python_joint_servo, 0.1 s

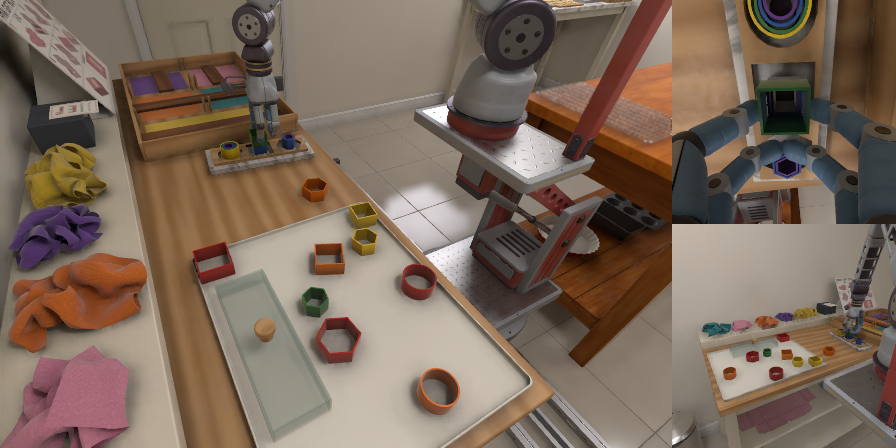R joints 35 41 111 0 28 63, 660 -297 912, 0 0 -100, -13 -99 0, 34, tips 18 -24 147, 18 26 147, -18 7 142, -18 -9 142. Torso joints 504. Base. Camera 914 527 1359, -37 -65 -67, -88 47 4
arm.servo_j([0.604, 0.721, 1.932, 0.001, 0.487, 1.095])
arm.gripper.move(0.034)
arm.move_thumb(0.018, -0.024, 0.147)
arm.move_index(0.018, 0.026, 0.147)
arm.move_middle(-0.018, 0.007, 0.142)
arm.move_ring(-0.018, -0.009, 0.142)
torso.move(0.504)
base.move(0.000, 0.000, 0.000)

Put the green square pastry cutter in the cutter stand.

arm.servo_j([0.604, 0.733, 1.931, 0.001, 0.476, 1.094])
arm.gripper.move(0.019)
arm.move_thumb(0.018, -0.013, 0.144)
arm.move_index(0.018, 0.010, 0.142)
arm.move_ring(-0.018, -0.008, 0.142)
